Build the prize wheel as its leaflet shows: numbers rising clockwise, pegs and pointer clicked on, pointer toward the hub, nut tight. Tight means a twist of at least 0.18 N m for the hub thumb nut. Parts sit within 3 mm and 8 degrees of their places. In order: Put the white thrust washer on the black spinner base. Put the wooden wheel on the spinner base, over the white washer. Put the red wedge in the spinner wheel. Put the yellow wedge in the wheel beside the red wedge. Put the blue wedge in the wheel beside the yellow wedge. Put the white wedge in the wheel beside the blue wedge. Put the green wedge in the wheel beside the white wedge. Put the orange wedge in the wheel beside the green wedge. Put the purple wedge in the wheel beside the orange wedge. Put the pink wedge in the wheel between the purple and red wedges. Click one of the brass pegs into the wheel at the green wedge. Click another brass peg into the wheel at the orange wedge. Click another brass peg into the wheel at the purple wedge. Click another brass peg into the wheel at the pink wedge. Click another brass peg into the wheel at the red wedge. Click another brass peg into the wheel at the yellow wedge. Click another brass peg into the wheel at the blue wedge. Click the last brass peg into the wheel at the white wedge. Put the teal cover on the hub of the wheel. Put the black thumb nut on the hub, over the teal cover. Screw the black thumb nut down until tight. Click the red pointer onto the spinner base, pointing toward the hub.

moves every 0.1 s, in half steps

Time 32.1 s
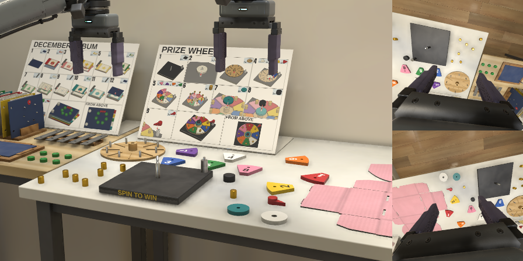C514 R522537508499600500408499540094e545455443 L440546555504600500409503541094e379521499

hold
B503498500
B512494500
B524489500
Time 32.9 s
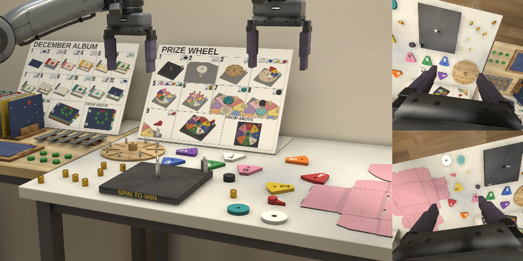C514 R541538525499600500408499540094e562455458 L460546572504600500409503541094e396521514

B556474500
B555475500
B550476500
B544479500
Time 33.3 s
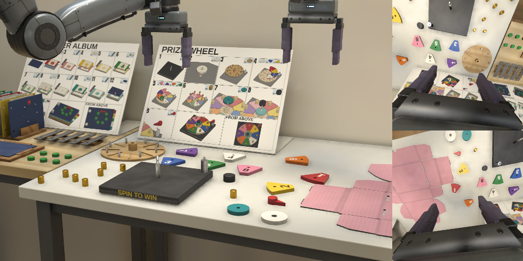C514 R561537543499600500408499540094e582455475 L480546590504600500409503541094e417521531

B535484500
B525488501
B514493501
hold
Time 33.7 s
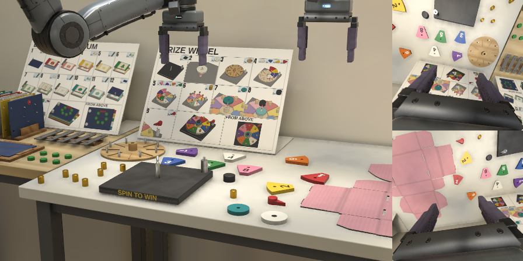C514 R569537550499600500408499540094e592455484 L488546597504600500409503541094e426521540

hold
hold
hold
hold
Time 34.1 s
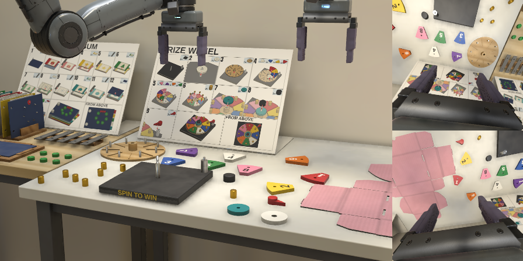C514 R568538549499600500408499540094e592455484 L487546597504600500409503541094e426521540

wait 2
L502498503502502499500
L508492514509504500500
L516484528519508496500
L526474543528512493500
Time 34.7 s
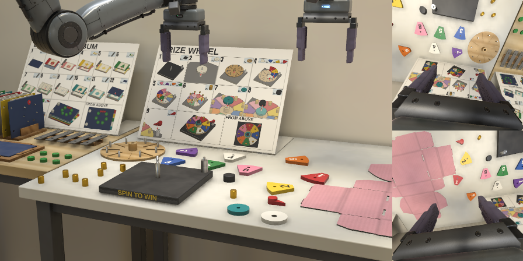C514 R569537549499600500408499540094e592455484 L489544600505600507410501544094e426520542

L536462551537518493500
L548448558547524490500
L562436557553532488500
L574424550558542488500
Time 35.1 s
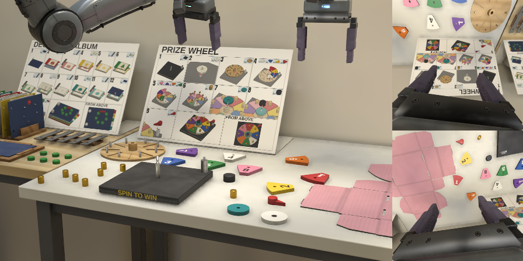C514 R569538549499600500408499540094e592455484 L499534613516591538420489559094e421517551

L586416539561552491500
L590420521562562495500e467456576
L585434500558568502500e461444582
L570460481553572509500e455434583
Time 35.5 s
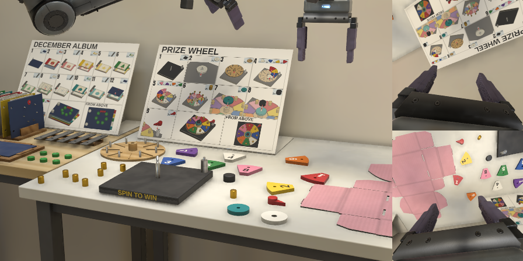C514 R569537550499600500408499540094e592455484 L519516620542566562451459577094e415507568

L549494468544576517500e450426579
L514532464532574528500e446420572
L476564470521568537500e442414565
L435588479510562542500e437412556
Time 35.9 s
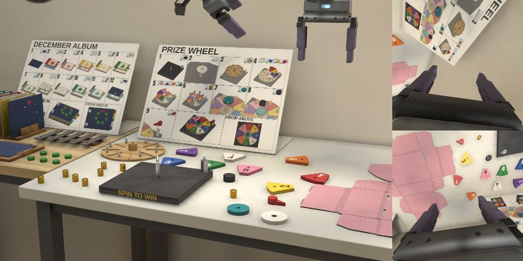C514 R569537550499600500408499540094e592454484 L524521614561561550505434575094e403489584

L394600491500552548500e434410546
L357600502489540554500e435410536
L330592508483530555500e437412526
L313578511478518554500e438422516
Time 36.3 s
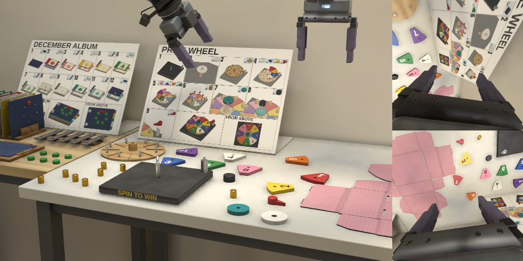C514 R569537550499600500408499540094e592455484 L496542613546584528552449569094e389470592

L306558510474508551500e440430508
L313538506473500545500e446434503
L330522499474496540500e451444498
L354510493477492533500e460458495
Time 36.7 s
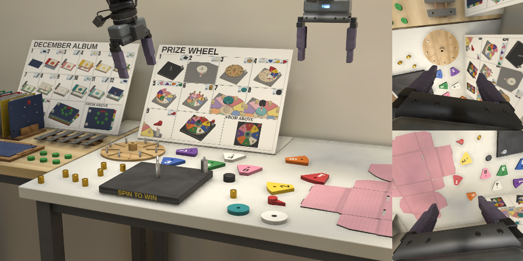C514 R569538550499600500408499540094e592454484 L455552614515598509565483574094e376456593

L382502490480490525500e469466494
L411498493483492519500e474470494
L439498493489494513500e487480498
L468498495493496508500
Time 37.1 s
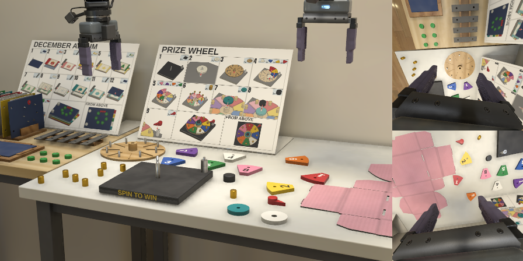C514 R568538549499600500408499540094e592455484 L434553612500600498561501579094e370450591

L490498499
hold
L500500500
hold
hold
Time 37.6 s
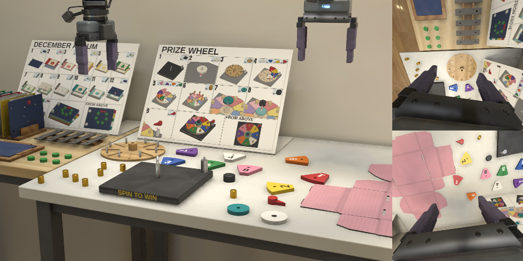C514 R569537550499600500408499540094e592455484 L432552612499600496561504579094e370450591

hold
R500506500 L500506500
R500518500e500516500 L500518500e500518500
R500534500e500534500 L500534500e500536500
R499546498e500544500 L499546498e500546500
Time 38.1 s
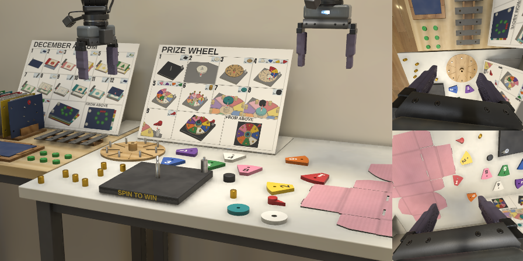C514 R569542550499600500408499540094e592459484 L432557612499600496561504579094e370454591

R500552500e500546500 L500552500e502548499
R500544500e500542500 L500544500e500542500
R500540500e500540500 L500540500e500540500
R500538500e500540500 L500538500e500538500
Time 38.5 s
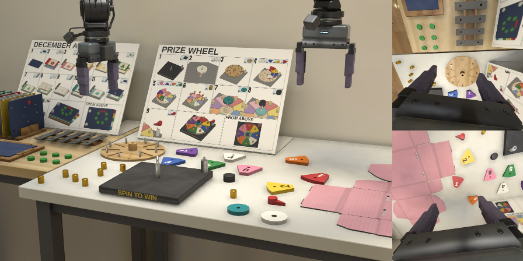C514 R569552549499600500408499540094e592468484 L432567612499600497561504579094e370464591

R500532500e500536500 L500532500e500534500
R500518500e502526499 L500518500e496526497
Le497510499
hold
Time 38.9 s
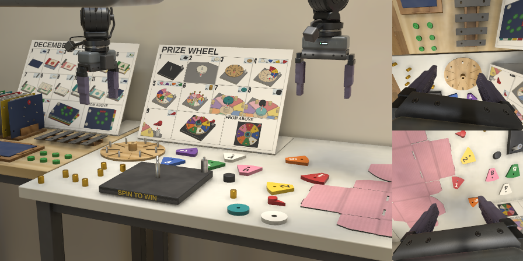C514 R569557549499600500408499540094e592474484 L432572612499600496561504579094e370469591

hold
R500502500
hold
R494510490500498500500
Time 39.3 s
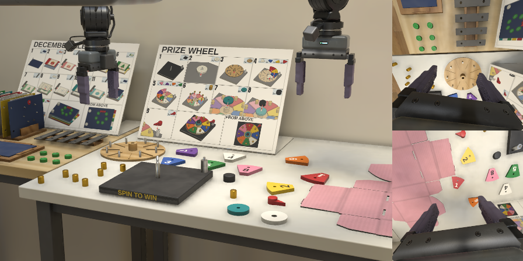C514 R569557549499600500408499540094e592474484 L432572612499600496561504579094e370469591

R483528470500494500470e505492484
R466546439500488500500e508482470
R448556408500480500500e510494453
R434566383500472500500e509514442
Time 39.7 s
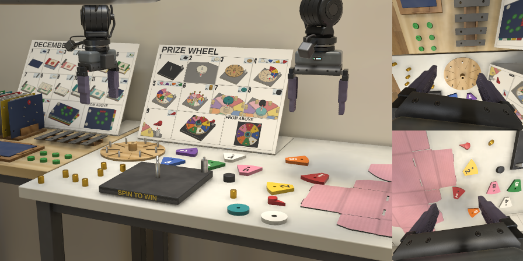C514 R562566537500600500405500531094e594472478 L432572612499600497561504579094e370469591

R427570374501466502500
R425570375501464502500
R423572376500464500500
R427572383498468501500
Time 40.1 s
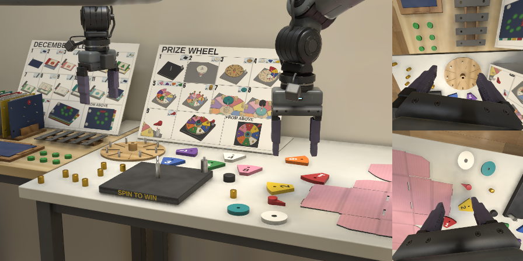C514 R545582509500600500400500505064e594480466 L432572612499600496561504579094e370469591

R439570392498474501500
R457560419500482500500
R475548452500490500500
R488530479
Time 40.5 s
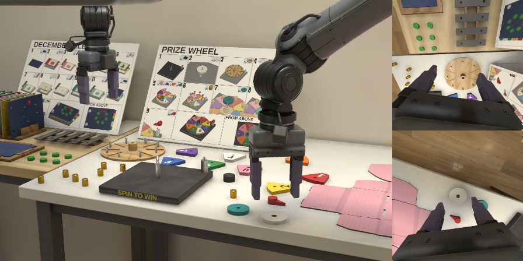C514 R535595490500600499401500490064e593487461 L432572612499600496561504579094e370469591

R496512493
hold
hold
R501504502
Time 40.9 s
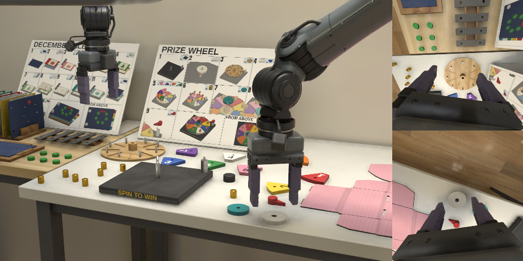C514 R535597489499600499401499490064e592488460 L432572612499600496561504579094e370469591

R501530502
R503554501501498502500
R501542502
R502516499
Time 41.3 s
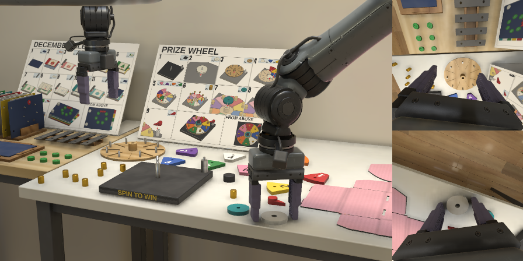C514 R535605490499600499401499489064e591491461 L432572612499600496561504579094e370469591

hold
R500502500
hold
R500502500500500500460
R500502500500500500460
R500502500500500500460
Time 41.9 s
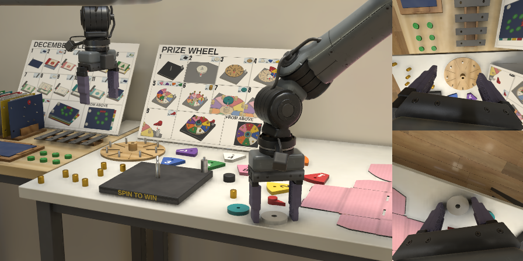C514 R535605490499600500401499489061e591492461 L432572612499600497561504579094e370469591

R500502500500500500460
R498502501500500500460 L500500500
R498502501500500500490
R498502501500500500490
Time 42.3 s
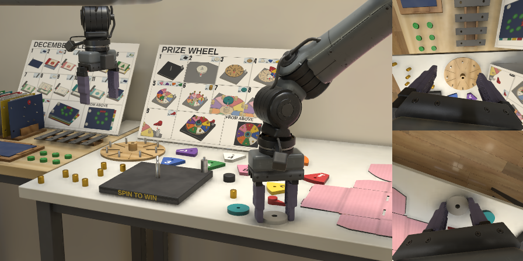C514 R535605490499600500401499489049e591492462 L432572612499600496561504579094e370469591

R500502500500500500490
hold
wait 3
R485470511500496500500e504492519
R465436527500488500500
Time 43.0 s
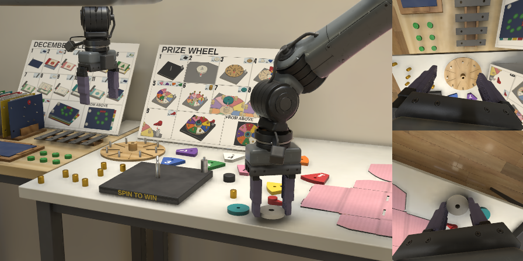C514 R533600491499600500401499486049e592491463 L432572612499600496561504579094e370469591

R436418554500478500500
R413420574498468501500
R399442582497460499500e440524687
R392468581499454498500e415520688
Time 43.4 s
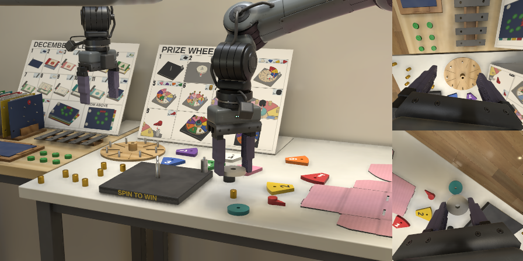C514 R514586508499600499408499461049e585494492 L433572612499600497561504579094e370469591

R388486583500450500500e395498676
R389498585500448500500e382468665
R392502590500452500500e372450643
R392500593500456500500e378466605
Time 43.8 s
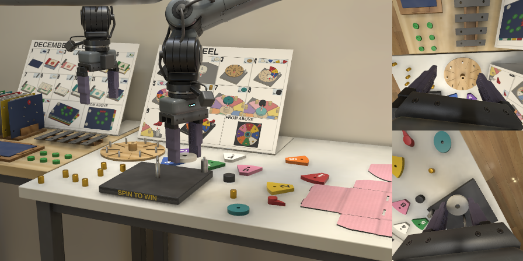C514 R490585528500600499429499430049e559489528 L432572612499600497561504579094e370469591

R408498577500464500500e405486565
R430496555501474502500e432492538
R461498533501484502500
R484500516
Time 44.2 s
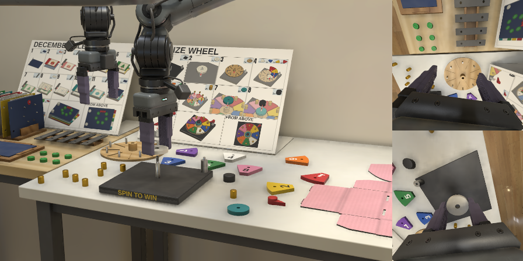C514 R477585539500600499442499418049e543487538 L432572612499600497561504579094e370469591

R496500505500498500500
hold
hold
R503508501
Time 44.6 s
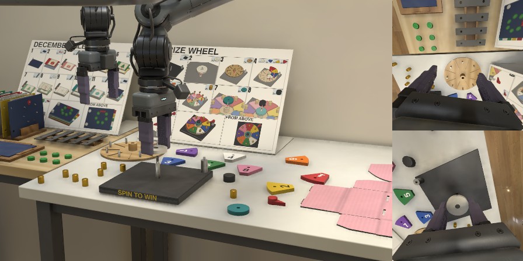C514 R477585539500600499443499418049e542487539 L432572612499600497561504579094e370469591

R505516502
R504524500
R503528501
R503524501
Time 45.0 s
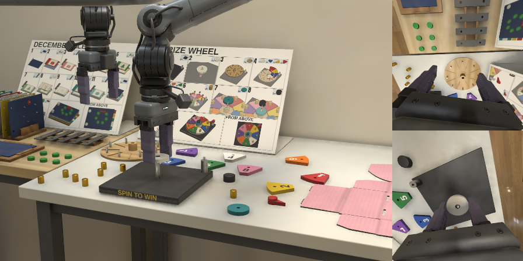C514 R478591539500600499443499418049e542490538 L432572612499600496561504579094e370469591

R500516500
R500514500
R500512500
R501506502
